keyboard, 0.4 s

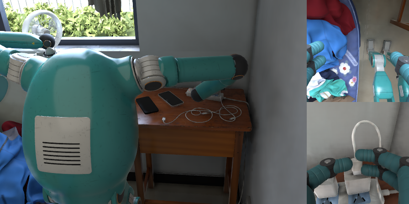R 288 748 1481, 50 18 85, 86 -2 -51, 7, tips 0 -16 130, 12 5 132, -12 11 131. L -505 693 1393, 0 100 0, 99 0 -12, 95, tips 0 57 146, 12 -56 146, -12 -56 146. Base. Camera 1585, -3 50 87, 100 5 0

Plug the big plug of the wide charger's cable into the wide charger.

R> f3 x7
